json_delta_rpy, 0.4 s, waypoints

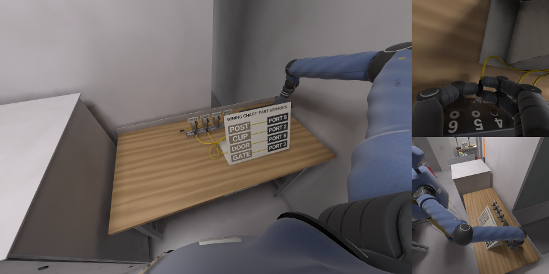R 777 -691 63, -10 23 -97, -17 95 24, 5, tips 0 -15 158, 15 11 160, -15 12 160. Base. Head -15 48. Camera 132 -32 762, 64 -17 -75, -26 -97 -1

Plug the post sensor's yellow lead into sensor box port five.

{"arm": {"position": {"x": 3.1, "y": 2.2, "z": -3.4}, "rotation": {"roll": 0.1, "pitch": -0.4, "yaw": -0.6}, "grip": 0.00, "thumb": {"thumb_x": 0.0, "thumb_y": 7.2, "thumb_z": -4.1}, "index": {"index_x": 0.0, "index_y": -6.6, "index_z": -3.4}, "middle": {"middle_x": 0.0, "middle_y": -6.6, "middle_z": -3.1}}, "base": {"forward": 0.0, "left": -0.1, "turn_left": -0.1}}
